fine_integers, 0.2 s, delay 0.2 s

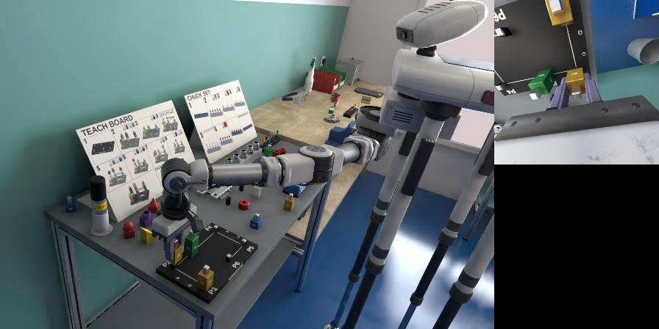R 648 574 954, 0 0 -100, 15 99 0, 28. Base. Camera 304 1162 1579, 26 -85 -47, -93 -35 12
64820,57377,95355,2417,31295,-70,2752,0,0,0

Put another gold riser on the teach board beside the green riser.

64764,57418,94261,2411,31314,-63,16,8,22,2
